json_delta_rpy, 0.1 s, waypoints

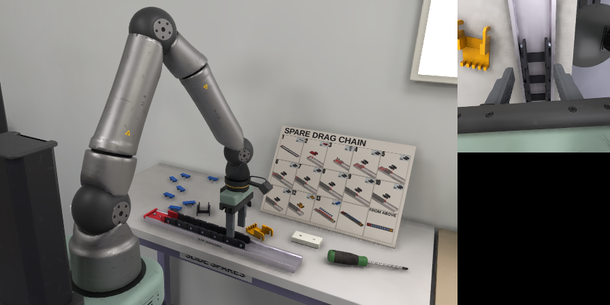R 376 -144 59, 0 0 -100, -100 1 0, 54. Base. Camera -469 -567 603, 83 45 -32, 48 -88 2

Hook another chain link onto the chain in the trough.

{"arm": {"position": {"x": 7.6, "y": 13.0, "z": 19.7}, "rotation": {"roll": 0.0, "pitch": 0.0, "yaw": 6.1}}, "base": {"forward": 0.0, "left": -0.5, "turn_left": 0.0}}
